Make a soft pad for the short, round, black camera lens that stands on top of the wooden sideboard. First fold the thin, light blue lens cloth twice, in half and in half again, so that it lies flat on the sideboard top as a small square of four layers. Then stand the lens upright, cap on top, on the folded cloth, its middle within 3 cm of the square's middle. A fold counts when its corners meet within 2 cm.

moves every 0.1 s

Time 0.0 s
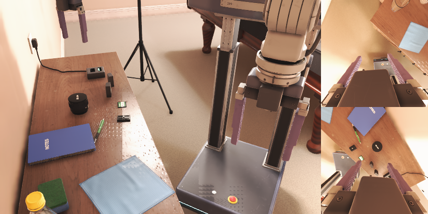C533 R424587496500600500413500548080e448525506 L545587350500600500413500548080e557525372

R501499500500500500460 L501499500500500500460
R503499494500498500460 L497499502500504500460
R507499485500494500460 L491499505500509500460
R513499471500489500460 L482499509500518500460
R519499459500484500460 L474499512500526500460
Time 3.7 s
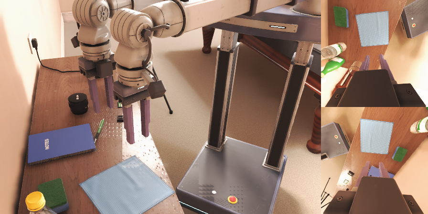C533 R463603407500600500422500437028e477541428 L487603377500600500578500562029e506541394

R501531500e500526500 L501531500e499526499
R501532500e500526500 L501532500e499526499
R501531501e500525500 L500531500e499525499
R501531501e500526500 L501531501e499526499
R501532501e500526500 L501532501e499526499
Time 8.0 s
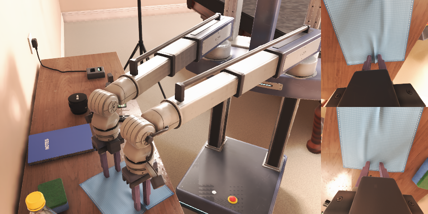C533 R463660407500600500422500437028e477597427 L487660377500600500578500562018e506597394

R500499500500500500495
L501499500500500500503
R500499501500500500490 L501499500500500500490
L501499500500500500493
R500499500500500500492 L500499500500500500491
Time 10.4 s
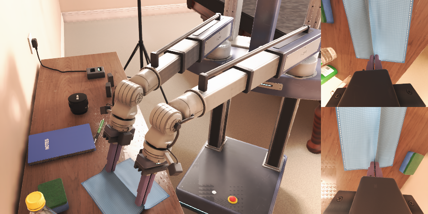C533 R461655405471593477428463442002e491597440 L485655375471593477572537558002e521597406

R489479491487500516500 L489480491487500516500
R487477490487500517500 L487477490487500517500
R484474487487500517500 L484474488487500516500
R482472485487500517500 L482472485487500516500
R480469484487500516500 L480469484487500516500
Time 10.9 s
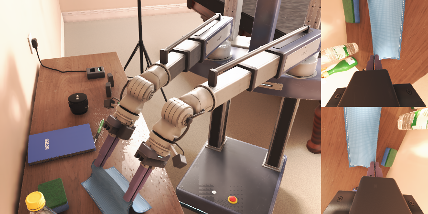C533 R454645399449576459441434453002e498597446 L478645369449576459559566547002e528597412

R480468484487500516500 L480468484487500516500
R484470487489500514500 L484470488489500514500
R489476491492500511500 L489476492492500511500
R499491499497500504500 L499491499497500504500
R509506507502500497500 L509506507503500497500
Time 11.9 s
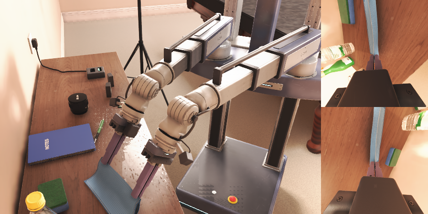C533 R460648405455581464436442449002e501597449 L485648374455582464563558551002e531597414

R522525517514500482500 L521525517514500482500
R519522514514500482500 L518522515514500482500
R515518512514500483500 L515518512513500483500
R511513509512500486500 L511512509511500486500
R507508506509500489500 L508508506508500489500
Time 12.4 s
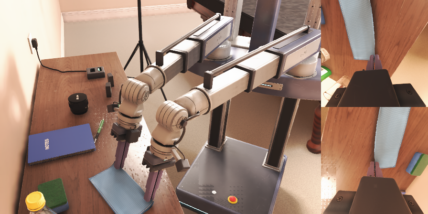C533 R468657410478596483425472440002e495597443 L492657380477596482575529560002e525597409

R504503504 L505503504505500494500
hold
hold
hold
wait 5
R501499500500500500516 L500499500500500499515
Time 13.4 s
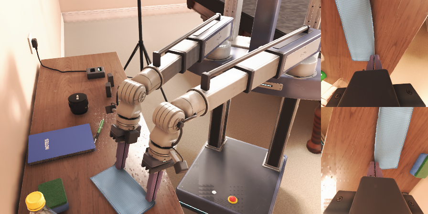C533 R468658411481597485424476439002e493597442 L493658381481597485576524561002e523597407

hold
hold
hold
hold
hold
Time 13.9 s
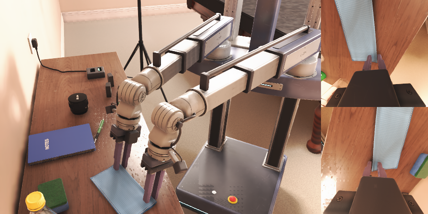C533 R468658411481597485424476439018e493597442 L492658381482597485576524561017e522597407

hold
hold
R501497501498500502500 L502496501498500503500
R504493502495500506500 L504493503495500508500
R505487507489501513500 L506487505491499513500
R506478514484504519500 L507482507488497517500
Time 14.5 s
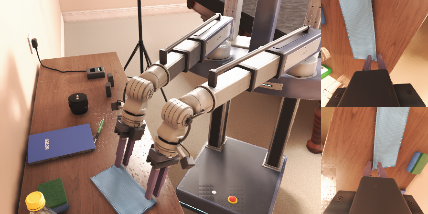C533 R469655412471593477427463443018e498597446 L494656382471593478572536559017e528597412

R500472522480510520500 L505480507489493518500
R493471528478517515500 L502481506494488517500
R485473532477523509500 L498485504500484516500
R481477534476525503500 L497489503504481515500
R479480536477526500540 L497492503507480513529
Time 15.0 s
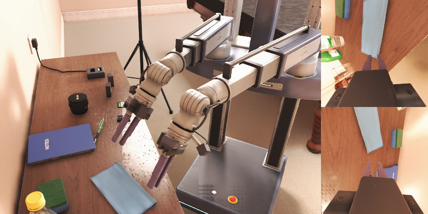C533 R464644426446574461424437485018e511597470 L494649384456582465545554571017e540597423

R478484538478527497540 L497494504509479512500
R478488538479527495540 L495496505510479511500
R478491538479527493540 L494498506511479510500
R478492537479527492540 L493499506512480510500
R478493535479527492540 L492499506512480510500
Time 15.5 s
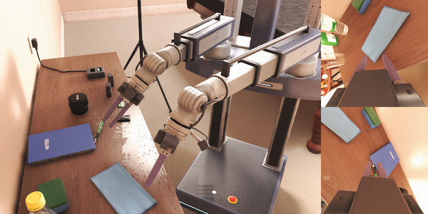C533 R454639444436567463424449539018e510597485 L491648386454581464509545589046e539597426

R477493535479526492540 L491499507512479510500
R476494537478525492540 L489499508512479509500
R474494542477525492540 L488499509512478510500
R470494547477525492540 L487499509513477511500
R465495552480522493537 L487499510513476511500
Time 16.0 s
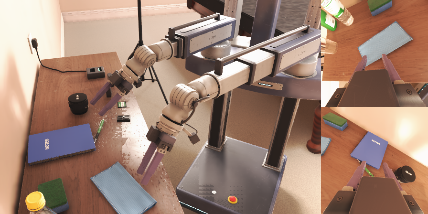C533 R441637463430563467444481580056e504597499 L486648390454581463470525592046e535597429

R461497555484518494500 L487500510513477510500
R460498558488514495500 L488500509512479509500
R462498560491511496500 L489499508511482509500
R467498557493508498500 L490499507509485508500
R475498545496505499500 L492499506506489505500
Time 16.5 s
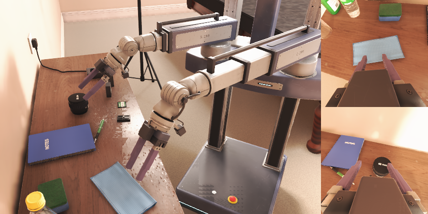C533 R424636489429563469460500592080e492597518 L480648394454581463441503581046e529597432

R484499528 L496499503504493503500
R492499514500501500500
L500499500
R501499500
hold
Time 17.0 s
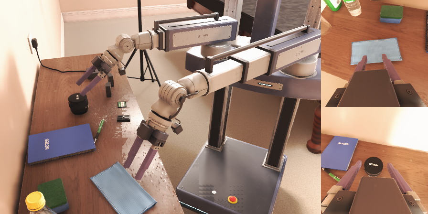C533 R421636495428563469461500592080e489597524 L479648395454581463438500578046e528597433

hold
hold
L501499500
R502499499 L502499500
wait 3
L497503497502500498500
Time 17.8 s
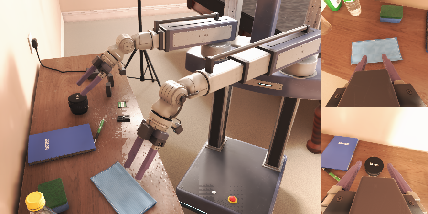C533 R421636494428563469461500592080e489597523 L479648395454581463438500578046e528597433

L493507494504500495500
L488513490507500491500
L485517489510500488500
L485518489512499485500
L488518491513499484500
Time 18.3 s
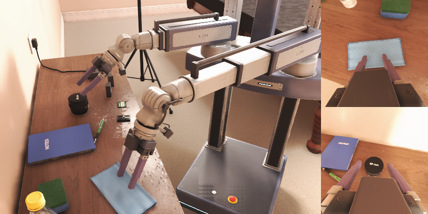C533 R421636494428563469461500592080e489597523 L475653392464589472438500578046e515597422

L493515494513500483500
L497512496513500484500
L499508498513500484500
L499505499512500485500
L499502499510500488500
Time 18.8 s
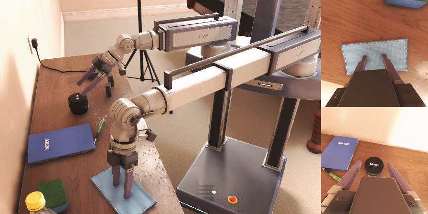C533 R421636495428563469461500592080e489597523 L472659389492599493437500578046e497597408

L500500499507500491500
L500500499
L499500499502500498494
hold
L500500499
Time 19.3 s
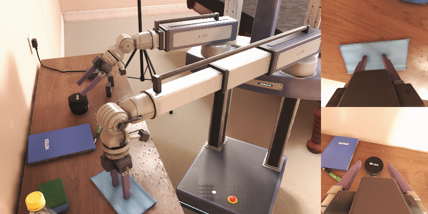C533 R421636495428562469461500592080e489597523 L472660389500600500437500578046e491597404

L500500500
L501500500499500501494
hold
L500500499500500500494
hold
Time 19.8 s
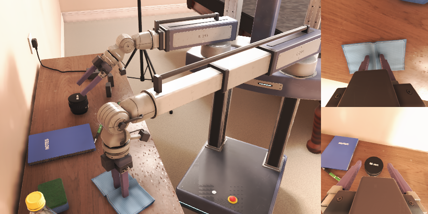C533 R421636495428562469461500592080e489597523 L472660389500600500437500578032e492597404

L500500499500500500494
hold
L500500499500500501494
hold
L500500499500500500494
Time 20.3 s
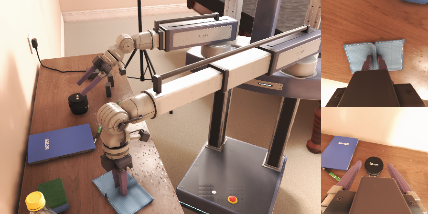C533 R421636495428562469461500592080e489597523 L472660389500600500437500578020e492597404

hold
L499500500500500500495
L500500500
L500500500500500501497
L500500499
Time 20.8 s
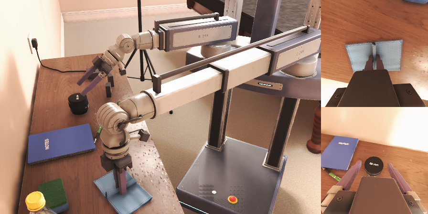C533 R421636495428562469461500592080e489597523 L472660389500600500437500578009e492597404

L500500499500500501497
hold
L499500499500500500497
hold
hold
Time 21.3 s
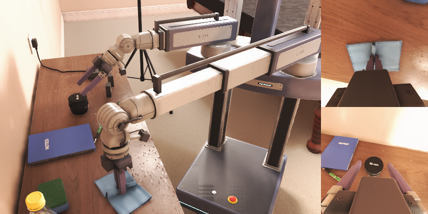C533 R421636495428562469461500592080e489597523 L472660389500600500437500578003e491597404

hold
L499500500503500504500
L499499500507500507504
L499497500511500510500
L499495500514500512500
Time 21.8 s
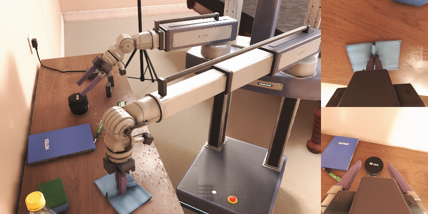C533 R421636495428562469461500592080e489597523 L472659389493599509438488578003e495597400

L498491502516500514500
R500499499 L496487504517500514500
L495483507516500513500
L494481509516500513500
L493478510516500513500
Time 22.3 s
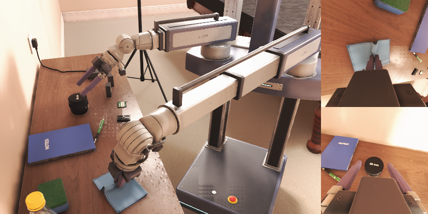C533 R421637494428563469461500592080e489597523 L469654392472590534444456570004e504597388

L491475512516500514500
L488473515516500514500
L487470518516500513500
L485468519516500513500
L486467518516500513500
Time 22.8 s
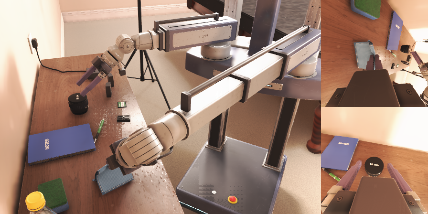C533 R421637494428563469461500592080e489597523 L463641399455570555457428555003e509597383

L489469515514500511500
L493476511511500508500
L499490502504500503500
L505504494497500498500
L514518483491500493500
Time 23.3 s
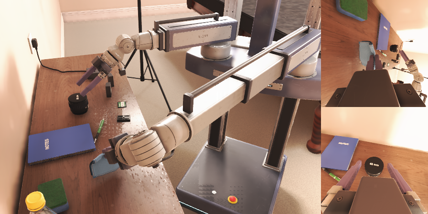C533 R421637494428563469461500592080e489597523 L462636401450562561462421548003e510597381

L521525474487500490500
L526528468485500488500
L527528467484500487500
L525526471484500487500
L522524475484500487500
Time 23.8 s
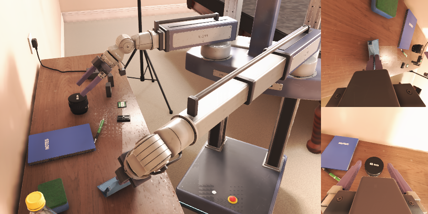C533 R421637494428563469461500592080e489597523 L473649387464582544449443564003e512597378

L517521480484500487500
L514519483484500487500
L511516487484500488500
L509513490485500488500
L509509490487500490500
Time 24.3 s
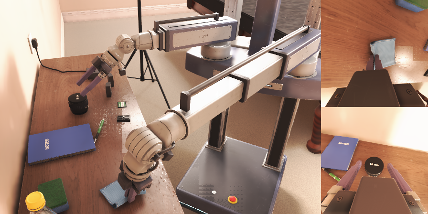C533 R421637494428563469461500592080e489597523 L479657380481596523440471575003e509597383

L509506489490499492500
L508502491
L504500496498500498500
hold
hold
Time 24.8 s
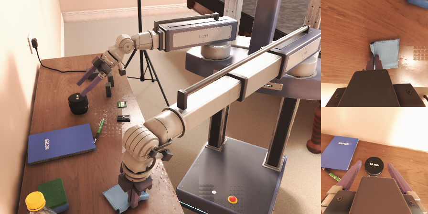C533 R421637494428563469461500592080e489597523 L481659378487598516439479576004e507597385

hold
hold
L501499500500500500514
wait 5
L501498500
R502500501500500499500 L503497497503500502500
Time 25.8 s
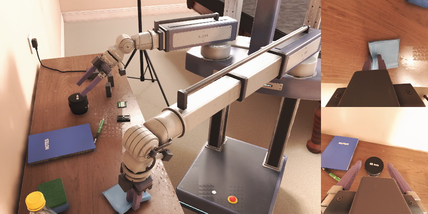C533 R421637494428563469461500592080e489597523 L481659378487598516439479576018e507597385

R503501501501500498500 L505494494506500505500
R505503502501500497500 L508490490511500509500
R506506502502500496500 L509485490514500512500
R506511502503500494500 L515483489513499516500
R504514501504500491500 L521482490508498518500
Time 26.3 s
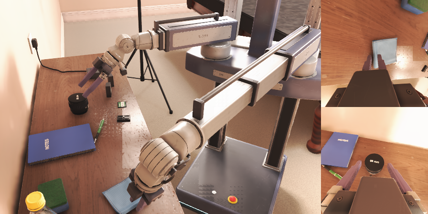C533 R423639495431566470461500592080e489597523 L483655374475592530442461572018e517597373

R501516500504500490500 L528486493498497518500
R498516499505500489500 L532490496489495517500
R496516498505500489500 L533492499483494516500
R495515498505500489500 L534490500481493515500
R494514498504500489500 L535488500480493514500
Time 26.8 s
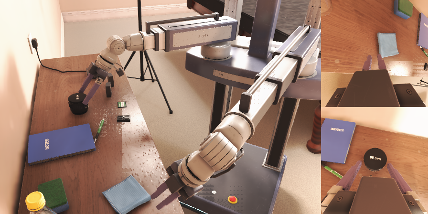C533 R422647495444580476461500592080e480597519 L498649372447583515450455574018e546597383

R494514497505500488500 L538487501479493512500
R493514497505500488500 L538490502478493506500
R493513497505500489500 L536496503478492500500
R493510497504500490500 L531501504478492493500
R495508497504500491500 L527503505479492488500
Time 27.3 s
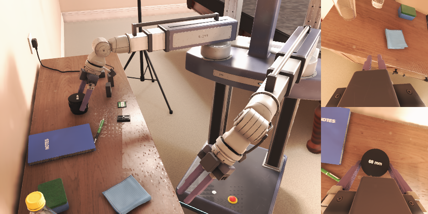C533 R419653493458589482461500592080e467597514 L513646372440578484446475580018e565597406

R495505498503500493500 L523503504481493486500
R496504498503500494500 L519502504484493486500
R497503499502500496500 L515501503488494488500
R498502498501500497500 L510500503491495491500
R499500499
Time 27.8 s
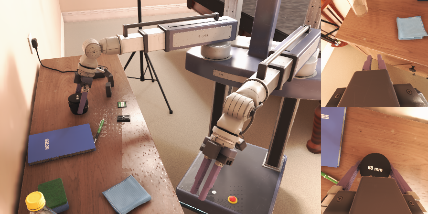C533 R417656492468594486461500592080e460597511 L523648374461581456435510575018e563597422

L503499501498499498500
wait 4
R501499500500500500494
hold
hold
R500499500
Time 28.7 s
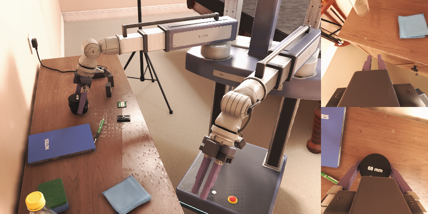C533 R416656492468594486461500592080e459597511 L524648375463581454435512575018e563597423

hold
R500499500500500500494
hold
R500499500500500500494
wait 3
L500499500
R501494500e500495499 L500494500e499495500
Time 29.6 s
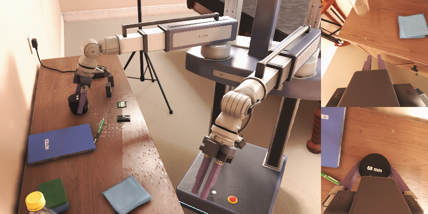C533 R416656492468594486461500592074e459597511 L524648375462581454435512575018e563597423

R501486500e500487499 L500486500e499487500
R501476500e501479500 L501477500e500479500
R501472500e501475500 L501473500e500475500
R501472500e501475500 L501474500e499475500
R501479500e500481500 L501481500e499481500
